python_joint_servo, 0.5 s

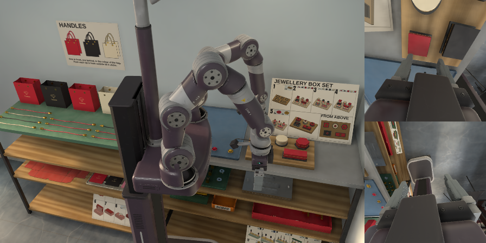R joints -15 1 29 120 0 31 15, 330 -118 251, 0 0 -100, 0 -100 0, 94. L joints 33 35 35 97 0 12 -42, 349 379 78, 0 0 -100, -15 -99 0, 62. Torso joints 785. Base. Camera 245 -1033 1122, -15 81 -57, 99 15 -6
right.servo_j([-0.258, 0.010, 0.498, 2.095, -0.001, 0.541, 0.259])
right.gripper.move(0.094)
left.servo_j([0.582, 0.611, 0.617, 1.697, -0.001, 0.210, -0.729])
left.gripper.move(0.062)
torso.move(0.785)
base.move(0.000, 0.000, 0.000)

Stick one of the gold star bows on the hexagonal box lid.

right.servo_j([-0.257, 0.006, 0.510, 2.087, -0.001, 0.540, 0.258])
left.servo_j([0.603, 0.455, 0.773, 1.997, 0.001, -0.083, -0.751])
torso.move(0.786)
